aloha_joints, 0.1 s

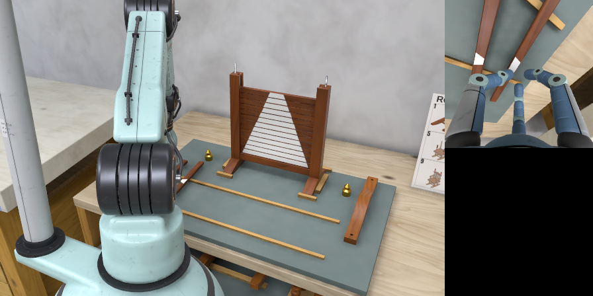R joints -30 47 97 10 27 -68, 440 303 73, -1 15 -99, 2 99 15, 22, tips 0 -19 146, 16 10 145, -16 9 145. Torso joints 302. Base. Camera -459 -393 787, 77 40 -50, 45 -89 -3
[-0.521, 0.823, 1.692, 0.181, 0.473, -1.191, 0.15, 0.000, -0.019, 0.146, 0.016, 0.010, 0.145, -0.016, 0.009, 0.145, 0.302, 0.000, 0.000, 0.000]

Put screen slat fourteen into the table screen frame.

[-0.582, 0.859, 1.620, -0.077, 0.567, -0.887, 0.04, 0.000, -0.010, 0.143, 0.005, 0.004, 0.140, -0.005, 0.002, 0.140, 0.302, 0.000, 0.000, 0.000]
